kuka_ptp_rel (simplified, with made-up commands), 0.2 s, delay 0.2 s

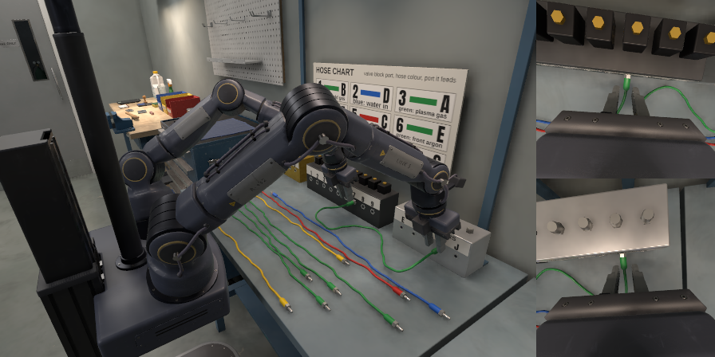R joints 19 43 2 73 -21 39 -7, 625 -388 80, 35 -1 -94, -2 -100 0, 22. L joints -26 65 8 61 -45 54 54, 624 -73 84, 34 1 -94, 3 -100 0, 22. Torso joints 530. Base. Camera -25 -769 575, 43 81 -41, 87 -49 -7

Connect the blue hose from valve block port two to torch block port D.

R: PTP_REL {A1 -3.18, A2 -1.80, A3 -4.29, A4 1.97, A5 -0.52, A6 -0.23, A7 8.90}
L: PTP_REL {A1 -0.59, A2 -3.50, A3 -2.61, A4 4.37, A5 0.78, A6 0.87, A7 7.19}
